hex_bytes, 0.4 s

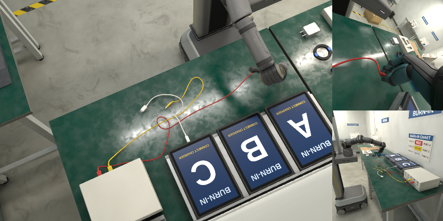R 356 1246 570, 5 100 -5, 67 0 74, 0, tips 11 33 104, 23 44 105, 9 48 106. Base. Camera 2081, -6 94 33, 100 7 0

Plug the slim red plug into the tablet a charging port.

800800800800800800FFF8158017FD8008008007F97F67F3800800800
